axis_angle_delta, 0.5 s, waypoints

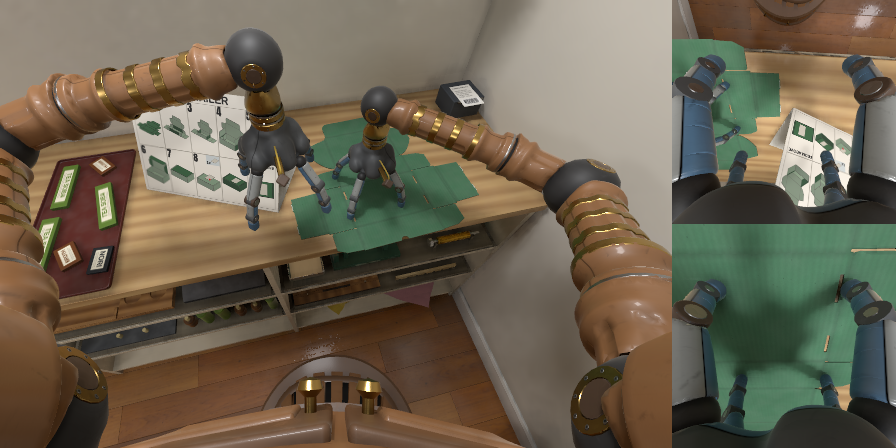R 672 -82 18, 0 0 -100, 47 88 0, 195, tips 0 -109 179, 108 0 179, -1 109 179, -110 0 179. L 528 127 192, 0 0 -100, -88 47 0, 195, tips 0 110 179, 110 0 179, 0 -110 179, -110 0 179. Base. Head 1 57. Camera 106 1 705, 54 1 -84, 2 -100 0

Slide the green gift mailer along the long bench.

right position: -5.0 3.4 -1.0; rotation: -0.79 0.09 0.61 0.3; gripper: 18.4; thumb: 0.0 0.2 0.2; index: 0.0 0.1 0.0; middle: 0.3 -0.3 0.1; ring: 0.5 0.0 0.2
left position: 0.0 0.0 0.0
base: 0.0 0.0 0.0
